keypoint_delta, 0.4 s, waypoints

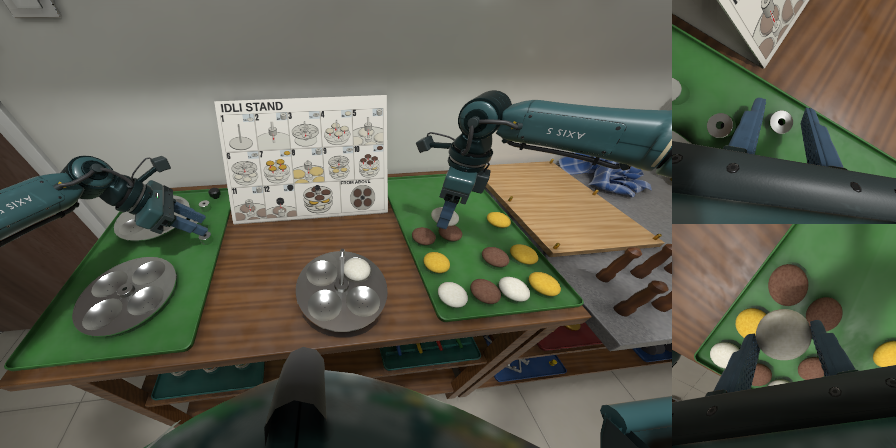R 237 366 416, 1 100 0, 47 -1 88, 55. L -320 418 439, 55 79 27, 44 0 -90, 39. Base. Camera 478, 0 69 72, 100 0 0

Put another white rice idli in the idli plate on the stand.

R370452449521499497479500503 L500500500 B500500500
